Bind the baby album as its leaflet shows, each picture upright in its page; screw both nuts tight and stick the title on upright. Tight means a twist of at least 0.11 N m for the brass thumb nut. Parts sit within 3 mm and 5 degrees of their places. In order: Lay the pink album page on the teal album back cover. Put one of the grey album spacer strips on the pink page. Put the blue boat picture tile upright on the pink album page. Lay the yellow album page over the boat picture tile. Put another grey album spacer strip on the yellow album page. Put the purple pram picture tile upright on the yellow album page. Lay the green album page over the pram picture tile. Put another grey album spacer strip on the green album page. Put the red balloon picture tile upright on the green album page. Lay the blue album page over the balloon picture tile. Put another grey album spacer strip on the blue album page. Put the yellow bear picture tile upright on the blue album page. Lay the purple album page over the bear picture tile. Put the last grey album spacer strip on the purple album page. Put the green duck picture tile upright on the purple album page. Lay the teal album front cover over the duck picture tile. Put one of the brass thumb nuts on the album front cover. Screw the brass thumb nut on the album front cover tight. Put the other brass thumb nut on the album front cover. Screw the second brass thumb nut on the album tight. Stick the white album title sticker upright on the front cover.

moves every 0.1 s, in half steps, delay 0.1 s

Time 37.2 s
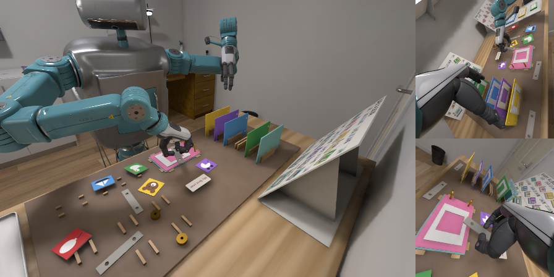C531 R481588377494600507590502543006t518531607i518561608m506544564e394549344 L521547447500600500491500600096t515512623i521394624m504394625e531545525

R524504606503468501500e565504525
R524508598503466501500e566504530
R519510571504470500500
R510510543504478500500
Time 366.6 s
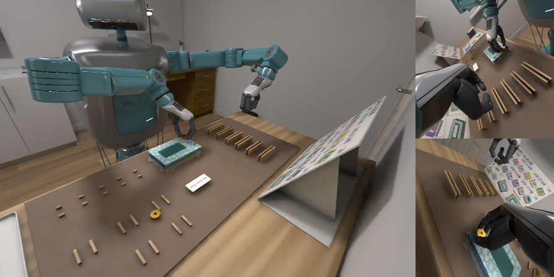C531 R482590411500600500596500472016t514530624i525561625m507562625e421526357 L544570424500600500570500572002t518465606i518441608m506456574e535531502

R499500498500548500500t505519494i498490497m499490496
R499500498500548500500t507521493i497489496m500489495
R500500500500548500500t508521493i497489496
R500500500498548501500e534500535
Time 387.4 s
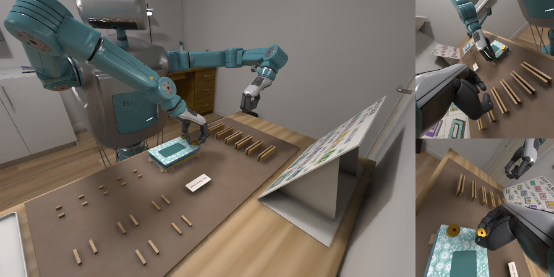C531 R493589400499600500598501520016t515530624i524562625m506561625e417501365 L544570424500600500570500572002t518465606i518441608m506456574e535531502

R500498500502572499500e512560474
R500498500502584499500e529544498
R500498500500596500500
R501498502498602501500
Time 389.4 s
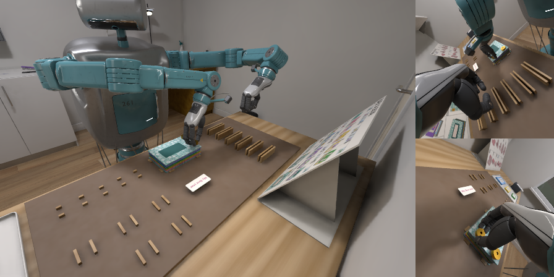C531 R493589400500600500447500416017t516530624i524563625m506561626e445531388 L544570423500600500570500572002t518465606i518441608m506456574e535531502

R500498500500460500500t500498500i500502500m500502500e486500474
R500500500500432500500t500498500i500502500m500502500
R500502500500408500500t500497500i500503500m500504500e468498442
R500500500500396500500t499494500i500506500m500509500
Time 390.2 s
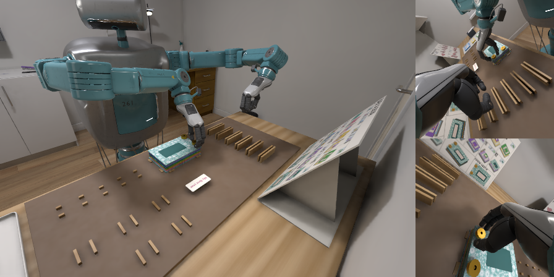C531 R493589400500600500550500413033t515522624i524570625m506571626e433529368 L544570424500600500570500572002t518465606i518441608m506456574e535531502

R498500501503394501500
R499502498503394501500
R501500497502396499500e437506457
R500500500502404499500
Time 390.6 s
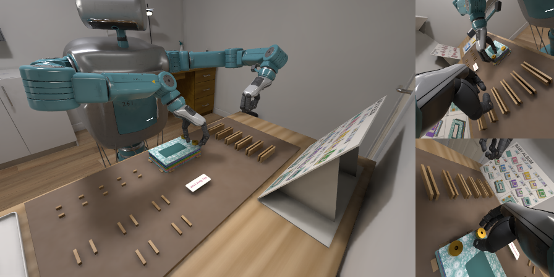C531 R493589400499600499599501484034t515522624i524571625m506571626e418530354 L544570423500600500570500572002t518465606i518441608m506456574e535531502

R500500500503412501500
R502500499503418501500
R503500498502420499500
R502500499502420499500
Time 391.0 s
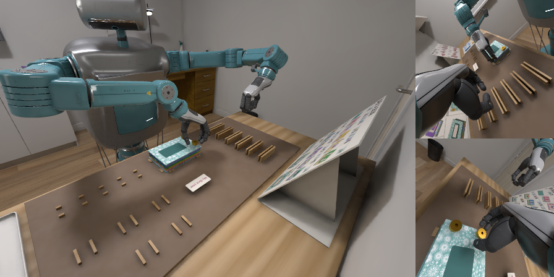C531 R493589400500600500588500547034t515522624i524571625m506571626e411532350 L544570423500600500570500572002t518465606i518441608m506456574e535531502

R502500499500416500500
R502500499500408500500
R500500500500400500500
R501500502500396500500e575514559
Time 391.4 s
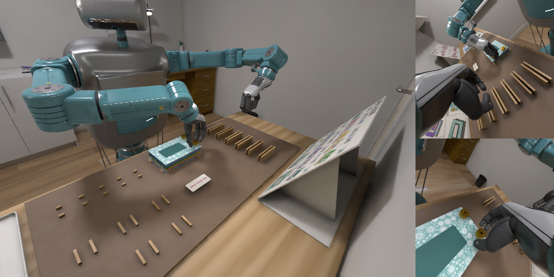C531 R493589399500600500543500591034t515522624i524571625m506571626e417541353 L544570423500600500570500572002t518465606i518441608m506456574e535531502

R501500502500394500500
R500500500497392499500e587484590
R498502501497392499500
R500500500497418499500
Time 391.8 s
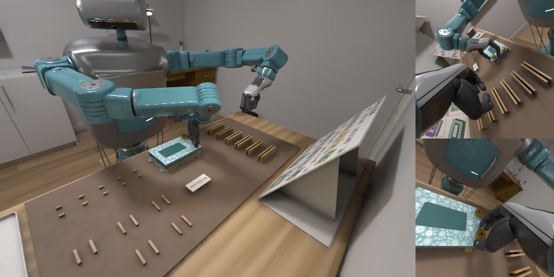C531 R493589400501600501466499594034t515522624i524571625m506571626e433542368 L544570423500600500570500572002t518465606i518441608m506456574e535531502

R500500500498460501500
hold
R499500498496498500500
hold
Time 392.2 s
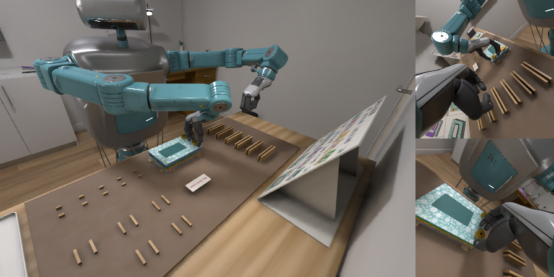C531 R493589400500600501442499581034t515522624i524571625m506571626e441541380 L544570423500600500570500572002t518465606i518441608m506456574e535531502

hold
Rt500505500i500495500m500494500
hold
Rt500505500i500495500m500494500
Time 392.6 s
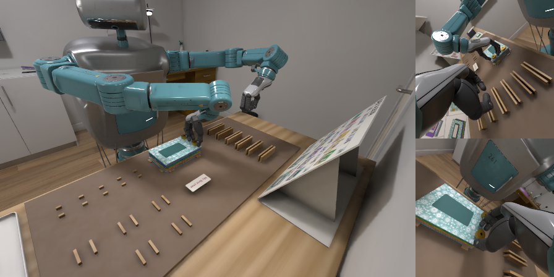C531 R493589400500600500441500581029t515524624i524569625m506569626e441540380 L544570423500600500570500572002t518465606i518441608m506456574e535531502

Rt500505500i499495500m500494500
Rt499500500i500495500m500494500
Rt500499500i500495500m500494500
Ri500495500
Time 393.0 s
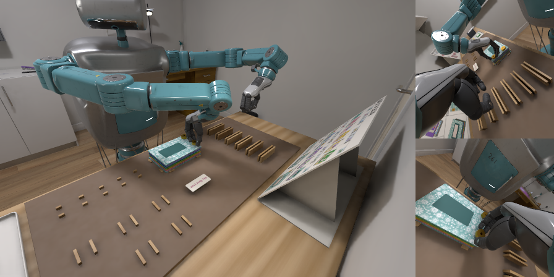C531 R493589400500600500441500581020t515527625i524563625m506562626e441540380 L544570423500600500570500572002t518465606i518441608m506456574e535531502

Ri500495500m500499499
R502500499500506500500i500494500
R502502499500518500500t500506499i499499499m500496498
R501502497500544500500t500510498i499497498m500494498e469500451
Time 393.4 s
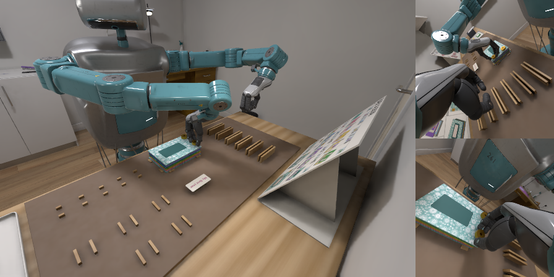C531 R493589400500600500444500583020t515525625i525559626m506561626e441540379 L544570424500600500570500572002t518465606i518441608m506456574e535531502

R501502497500578500500t501513497i498495498m500492498
R501502497500602500500i499494498
R501500497502612499500m499492497e409500408
R501502497502614499500
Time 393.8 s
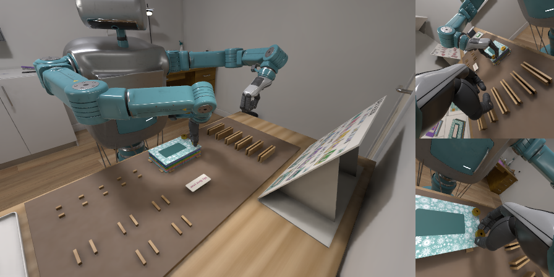C531 R493589400500600499500501600017t515528624i524559625m507560626e430542365 L544570424500600500570500572002t518465606i518441608m506456574e535531502

R500502496502614499500e419466438
R498500497502604499500e438440458
R498500497502588499500
R499500498502578499500
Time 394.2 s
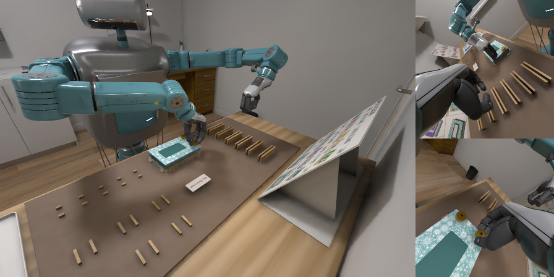C531 R493589400500600499570501571016t515528624i524559625m506560626e415534352 L544570424500600500570500572002t518465606i518441608m506456574e535531502

R499502498502574499500
R497502499500574500500e498474504
R497502499501576502500e507522500
R497502499500590500500e521556503
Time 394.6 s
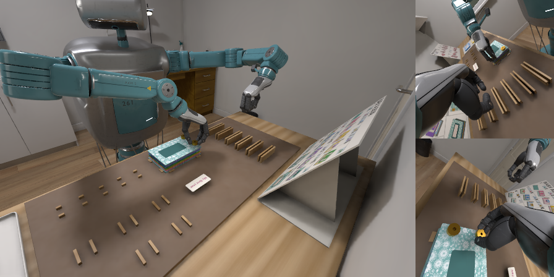C531 R493589400500600500595500531016t515528624i524559625m506560626e412524352 L544570424500600500570500572002t518465606i518441608m506456574e535531502

R497502499500604500500
R497502499500612500500
R497502499500614500500
R498502501498614501500t500509498i499495498m500491496e575492566
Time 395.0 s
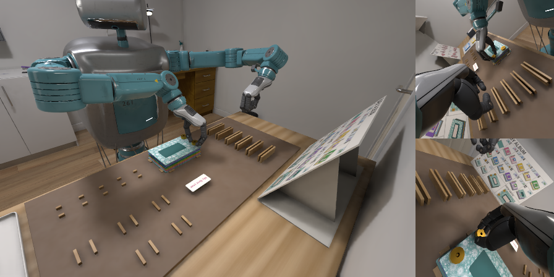C531 R493589400500600501587501451016t516529624i524559625m506561626e420531356 L544570424500600500570500572002t518465606i518441608m506456574e535531502

R498502501498612501500
R498500501498612501500e566508575
R497500502498614501500
R498500504498614501500e552518576
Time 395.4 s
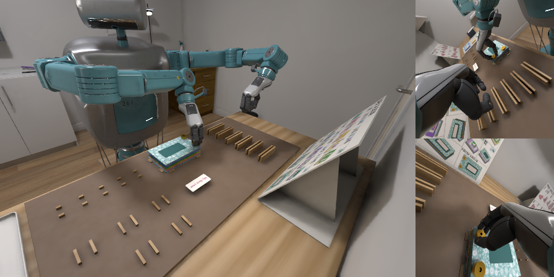C531 R493589399500600501523501403016t515528624i524559625m506560626e435532370 L544570423500600500570500572002t518465606i518441608m506456574e535531502

R498500504498612501500e542490575
R498502504498612501500e536474576
R500500504498602501500e527478570
R500498504500562500500
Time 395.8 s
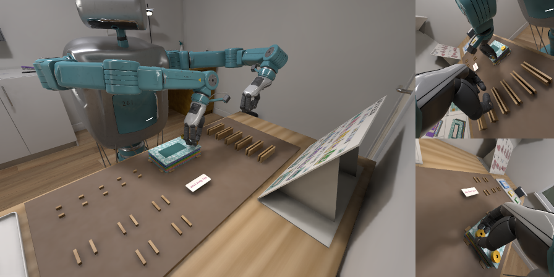C531 R493589399500600500444500417016t515528624i524559625m506560626e444531386 L544570423500600500570500572002t518465606i518441608m506456574e535531502

hold
hold
Ri499497499
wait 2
R502500503500494500500t500507499i499498500m500494498
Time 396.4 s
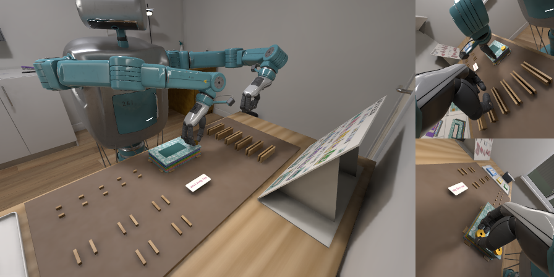C531 R493589399500600500430500428016t515528624i524559625m506560626e446530391 L544570423500600500570500572002t518465606i518441608m506456574e535531502

R502500503500486500500t500502500i500499500m500499500
R501500502500474500500t500499500i500501500m500501500
R501502502500458500500t500498500e490500476
R501502502501430502500t499497499i500501499m500502499e481502458
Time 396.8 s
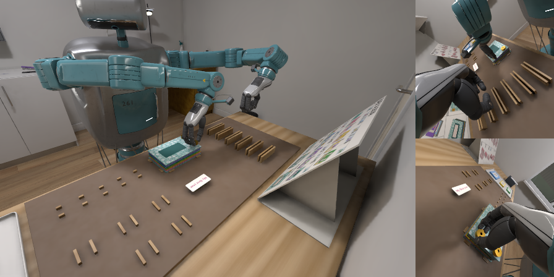C531 R493589399500600500438500421018t516528625i524561626m506562626e445529390 L544570424500600500570500572002t518465606i518441608m506456574e535531502

R500500500501404502500t499497500i500502500m500502500e472502440
R500500500502392499500t500494500i500508500m500510500
R501500502502390499500t500496500i500510500m500509500e456508426
R500498500500390500500t500498500i499508500
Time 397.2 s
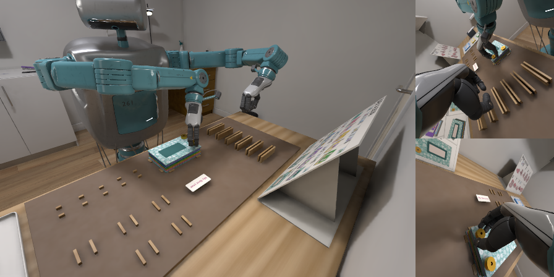C531 R493589400500600500498500400025t515524624i524564625m506565626e440529378 L544570424500600500570500572002t518465606i518441608m506456574e535531502

R499500498500390500500i499503500m500502499
R499500498500390500500t500501500
R500502500500390500500e427494432
R500502500503390501500
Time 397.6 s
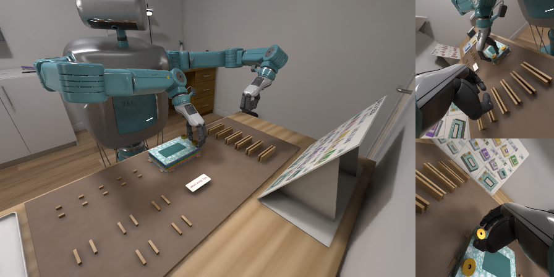C531 R493589400500600500572500430034t515522624i524571625m506571625e428529362 L544570424500600500570500572002t518465606i518441608m506456574e535531502

R500500500503390501500e430502449
R499500498503398501500
R499500498502408499500
R502500499502416499500
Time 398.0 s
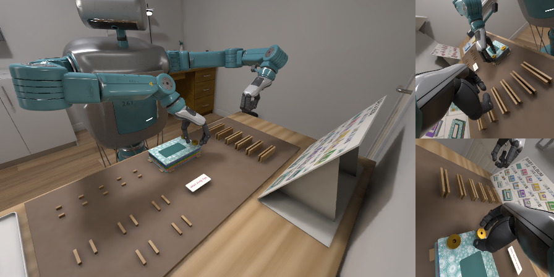C531 R493589400499600499600501503034t515523624i524571625m506571625e414529352 L544570423500600500570500572002t518465606i518441608m506456574e535531502

R503500498503420501500
R502500499501420502500e509526504
R502500499500418500500
R502500499500410500500
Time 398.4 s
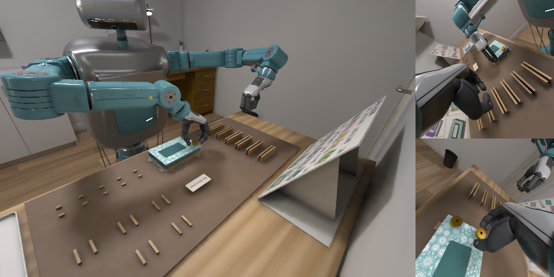C531 R493589400500600500584500554034t515523624i524571625m506571625e412533350 L544570423500600500570500572002t518465606i518441608m506456574e535531502

R500502500500400500500e557538538
R501500502502392499500
R501500502500388500500
R500500500500386500500
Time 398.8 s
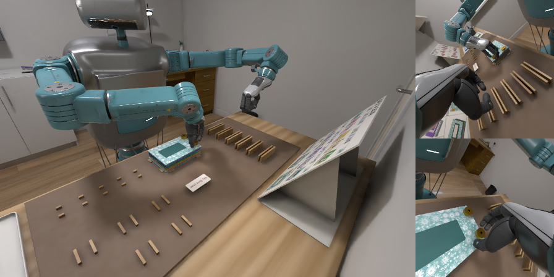C531 R493589399500600500521500598034t515523624i524571625m506571625e423541358 L544570423500600500570500572002t518465606i518441608m506456574e535531502

R500500500497388499500e589484605
R498500501497410499500
R498498501498452501500
hold
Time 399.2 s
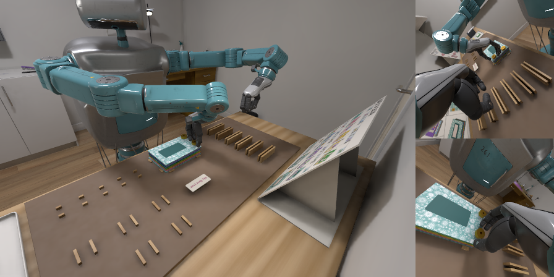C531 R493589400500600502447499585034t515523624i524571625m506571625e440541377 L544570424500600500570500572002t518465606i518441608m506456574e535531502

R501500497496498500500
hold
Rt500505500i500495500m500496500
hold
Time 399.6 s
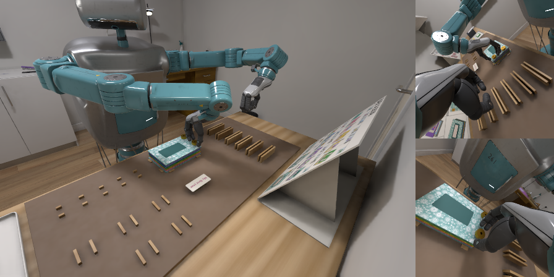C531 R493589400500600501441499581034t515523624i524571625m506571625e441540380 L544570423500600500570500572002t518465606i518441608m506456574e535531502

Rt500505500i500495500m500496500
Rt500504500i500495500m500496500
Rt500504500i500495500m500496500
Rt500504500i500495500m500496500
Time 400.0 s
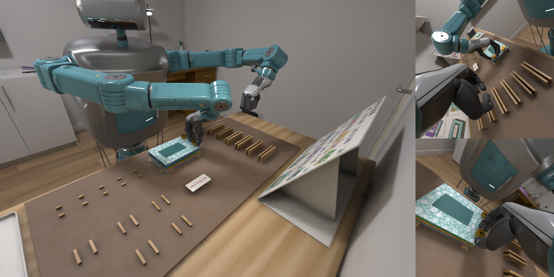C531 R493589400500600500441500581023t516528624i524565625m506567625e441540380 L544570423500600500570500572002t518465606i518441608m506456574e535531502

Rt500499500i500499500m500496500
Rm500496501
R500502500500504500500t500501499i500498499m500501500
R500502500500516500500t500506499i500496499m500499499
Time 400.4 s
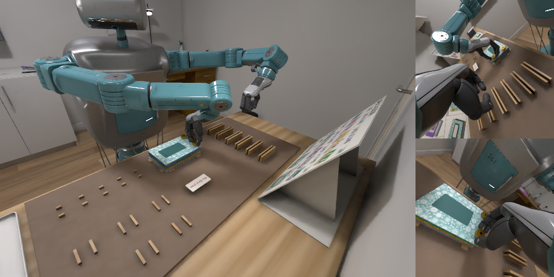C531 R493589400500600500442500581020t515528625i524563626m506562626e441540380 L544570424500600500570500572002t518465606i518441608m506456574e535531502

R502502499500538500500t500510498i499494499m500498498
R501502497500570500500t500506499i499496499m500499499e448506424
R499502498500594500500t501506499m500499500
R500500500500602500500t502506499i499495499m500499500
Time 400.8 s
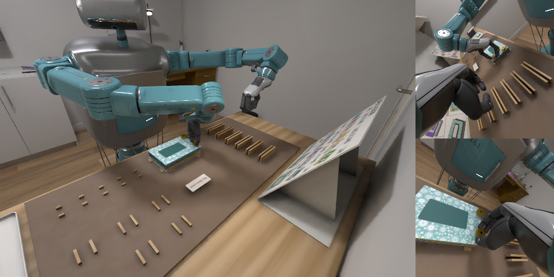C531 R493589400500600500467500594017t515530624i524563626m506562625e436541371 L544570424500600500570500572002t518465606i518441608m506456574e535531502

R500500500502602499500t502507498i499494498m500497499e417494424
R500502500502602499500t503508498
R500502500502600499500t503510498i499494498
R502502499500594500500t503511497i499493498m500497499e453452470
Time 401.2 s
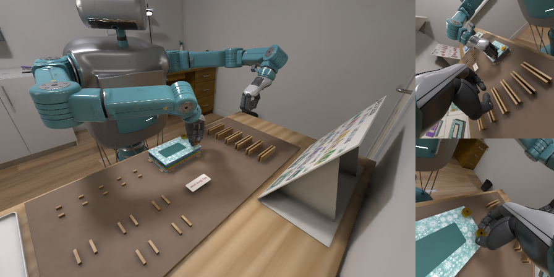C531 R493589400499600499549501587017t514530624i524562625m506562625e419540355 L544570424500600500570500572002t518465606i518441608m506456574e535531502

R500500500500586500500
R500500500502580499500
R500502500502578499500e492476498
R498502501500582500500e506514501
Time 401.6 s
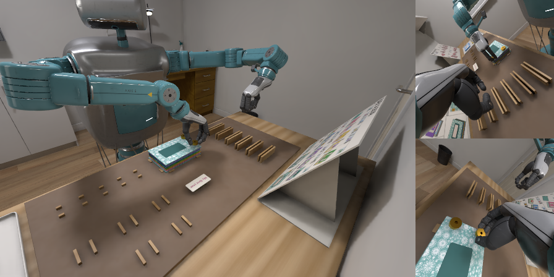C531 R493589400500600500591501542016t515530624i525562625m506562625e412528351 L544570424500600500570500572002t518465606i518441608m506456574e535531502

R500502500500590500500
R502500499500598500500
R502500499500602500500
R502502499500604500500
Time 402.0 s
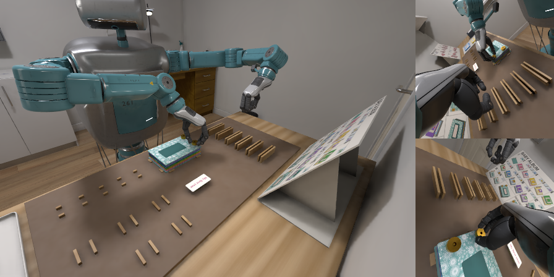C531 R493589400499600500597501477016t515531624i525562625m506562625e416530353 L544570424500600500570500572002t518465606i518441608m506456574e535531502

R502500499498604501500e572502559
R500500500498604501500
R500500500498604501500
R500500500498604501500e563512574
